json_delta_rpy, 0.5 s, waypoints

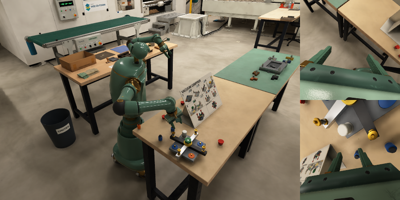R 414 -441 111, 27 18 -94, -78 -53 -33, 50. L 369 435 277, 61 -10 -79, -17 -99 0, 110. Base. Camera 346 -1427 953, -9 83 -55, 100 8 -5

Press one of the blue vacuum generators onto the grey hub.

{"right": {"position": {"x": -13.4, "y": 12.8, "z": -5.6}, "rotation": {"roll": -11.1, "pitch": -8.3, "yaw": 35.1}}, "left": {"position": {"x": 0.2, "y": 0.0, "z": 0.0}}, "base": {"forward": 0.2, "left": 0.0, "turn_left": 0.0}}
